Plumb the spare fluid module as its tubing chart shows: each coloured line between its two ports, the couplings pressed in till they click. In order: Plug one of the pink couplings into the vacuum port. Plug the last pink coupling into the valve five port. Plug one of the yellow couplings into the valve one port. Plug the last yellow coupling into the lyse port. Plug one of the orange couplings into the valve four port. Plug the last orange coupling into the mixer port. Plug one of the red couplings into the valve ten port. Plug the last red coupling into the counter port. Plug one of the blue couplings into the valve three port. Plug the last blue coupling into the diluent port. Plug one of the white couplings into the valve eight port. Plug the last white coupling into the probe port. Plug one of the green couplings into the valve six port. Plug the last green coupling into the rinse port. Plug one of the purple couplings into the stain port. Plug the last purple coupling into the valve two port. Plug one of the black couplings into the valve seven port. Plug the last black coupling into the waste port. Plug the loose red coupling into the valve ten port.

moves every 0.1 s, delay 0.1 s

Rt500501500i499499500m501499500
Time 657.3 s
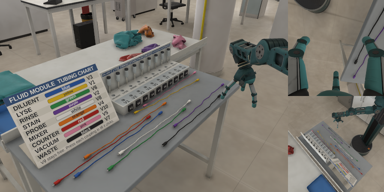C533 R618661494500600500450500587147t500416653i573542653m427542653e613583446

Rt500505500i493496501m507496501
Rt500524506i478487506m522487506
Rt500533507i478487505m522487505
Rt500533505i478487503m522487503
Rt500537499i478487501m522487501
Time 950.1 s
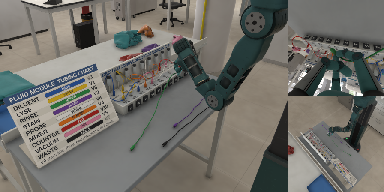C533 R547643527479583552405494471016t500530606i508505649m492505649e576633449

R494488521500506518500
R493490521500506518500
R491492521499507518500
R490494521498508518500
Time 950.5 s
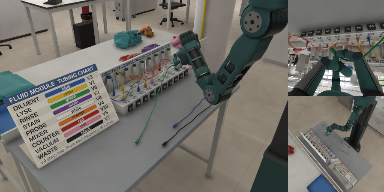C533 R544638537463575555407469480016t500530606i508505649m492505649e575631456

R489496520497508518500
R489498519497508517500
R488498517496508517500
R487499516495508517500
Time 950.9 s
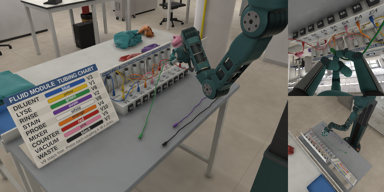C533 R539637545452566557416445492015t500530606i508505649m492505649e575628462

R487500514493509516500
R488502513492509516500
R488503512492509515500
R488504510491509514500
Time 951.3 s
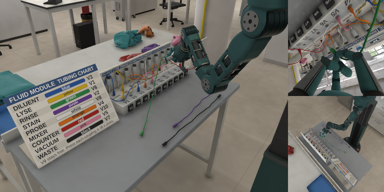C533 R533637551444559558432427509015t500530606i508505649m492505649e575626468

R488504508490509514500
R489507507489509513500
R490512505490507511500
R491519504491506508500
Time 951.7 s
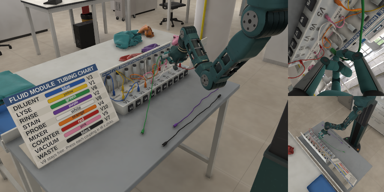C533 R528639555441557557450418529015t500530606i508505649m492505649e574624472

R493531504494504505500
R495541504497502503500
R497540503
R499530503
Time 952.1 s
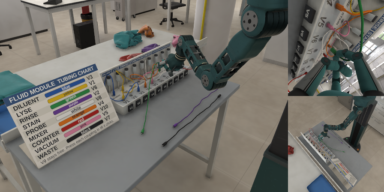C533 R525653557440557556457418537015t500530606i508505649m492505649e575624472

R499520502
R500512501
R500506501
hold
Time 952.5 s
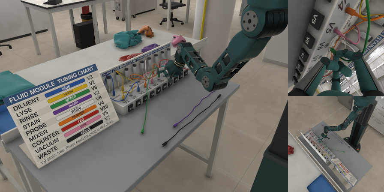C533 R525661557439557556457418537015t500530606i508505649m492505649e575625471

R500500500
hold
R501500500499500500500
R506503502496500498500
R512506505493500496500
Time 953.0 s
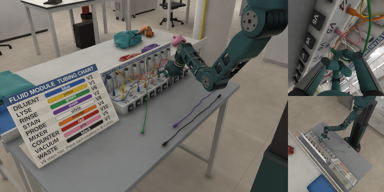C533 R525661557440557556457418537015t500530606i508505649m492505649e575624471

R511507507494500497500
R506506508
R499503508
R493500507
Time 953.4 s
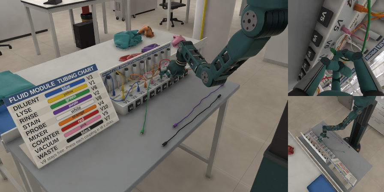C533 R529664560442563551454422543015t500530606i508505649m492505649e575622476

R490500503
R490500499
R492500496
R495499494
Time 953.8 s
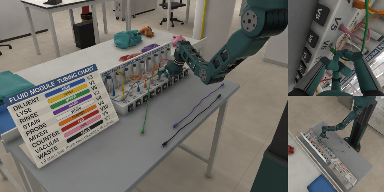C533 R525664562442563552454422543015t500530606i508505649m492505649e573620478

R498500495
hold
hold
hold
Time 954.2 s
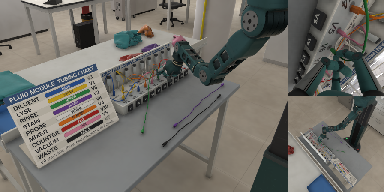C533 R524664560442563552454422543015t500530606i508505649m492505649e573621476

R499502502
R498504504499500500500
R499504502
R500504500
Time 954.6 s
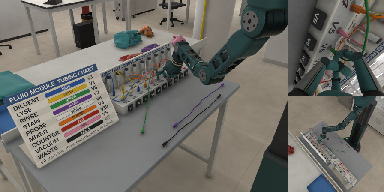C533 R524665561442563551454422543015t500530606i508505649m492505649e573620477

R501504499
hold
hold
hold
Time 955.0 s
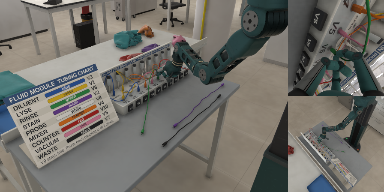C533 R524665561442563551454422543015t500530606i508505649m492505649e573620477

R500506499
R500509499
R501511499
R502513498
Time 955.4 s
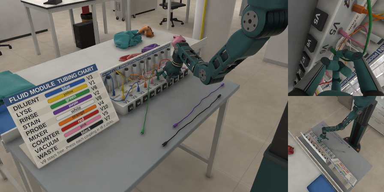C533 R524666561441562552455422543015t500530606i508505649m492505649e573620477

R502513498
hold
R500507499
R500504500
